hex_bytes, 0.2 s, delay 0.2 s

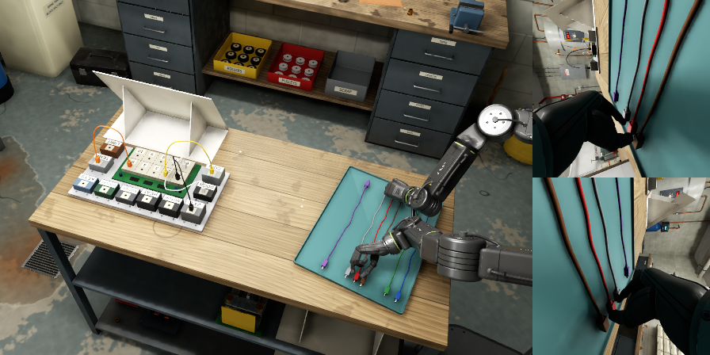R 488 1190 1022, 33 71 62, -88 0 47, 7, tips 13 25 105, 13 53 105, 5 36 63, -8 34 56, -18 33 50. L 322 1188 713, -34 71 -62, 87 0 -48, 7, tips 12 -25 104, 13 -53 105, 5 -37 63, -8 -34 56, -18 -33 50. Base. Camera 1214, 3 74 67, 100 -5 0

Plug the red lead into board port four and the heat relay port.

81B80381D800800800E758008008008008008008008008008008008008008008007FE825802800800800E58800800800800800800800800800800800800800800800800800800
